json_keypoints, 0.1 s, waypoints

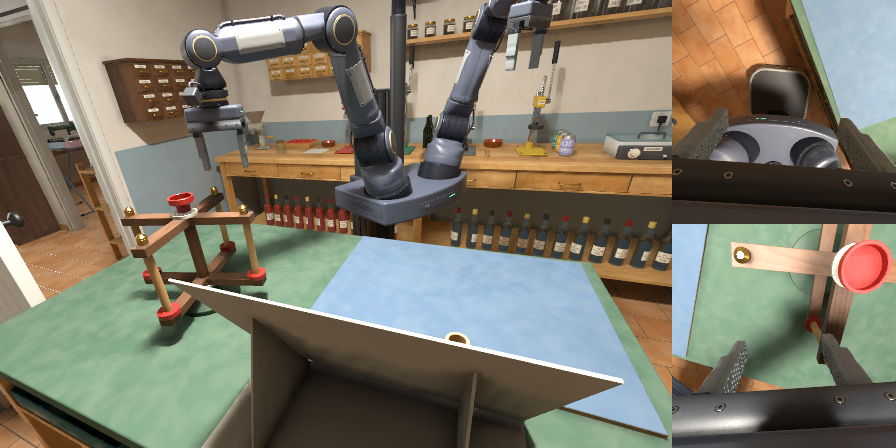R 59 -666 312, 0 0 -100, -56 -83 0, 74. L 378 -8 469, 0 0 -100, 0 -100 0, 110. Base. Camera 766 -880 459, -74 53 -42, 61 79 -7
{"right": {"points": [59.4, -665.6, 432.5, 85.8, -626.8, 312.4, 32.7, -704.9, 312.6]}, "left": {"points": [377.9, -8.5, 588.9, 377.7, -73.4, 468.8, 377.7, 56.6, 469.0]}, "base": [0.0, 0.0, 0.000]}

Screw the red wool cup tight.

{"done": true}
